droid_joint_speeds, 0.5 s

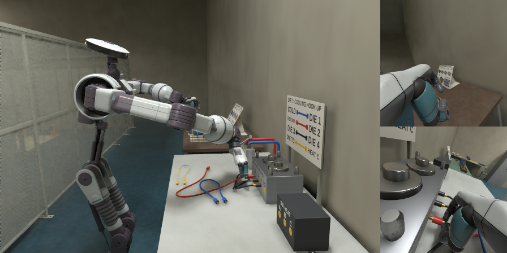R joints 93 28 -105 80 57 -98 157, 784 -211 47, 21 -2 -98, -9 -100 0, 0, tips 24 45 133, 27 68 135, 9 55 79. L joints 142 87 -140 136 18 -95 124, 559 526 312, 50 25 -83, -30 -84 -44, 9, tips 24 -37 133, 26 -79 135, 9 -54 93. Torso joints 539. Base. Camera 500 -1683 619, 0 98 -19, 100 0 -3

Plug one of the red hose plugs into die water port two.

[-0.01, -0.03, 0.01, -0.09, -0.01, 0.02, -0.05, 1.00, 0.000, 0.000, 0.000, 0.000, 0.000, 0.000, 0.000, 0.000, 0.000, 0.00, 0.00, 0.00, 0.00, 0.00, 0.00, 0.00, 0.92, 0.000, 0.000, 0.000, 0.000, 0.000, 0.000, 0.000, 0.000, 0.000, 0.000, 0.000, 0.000, 0.000]
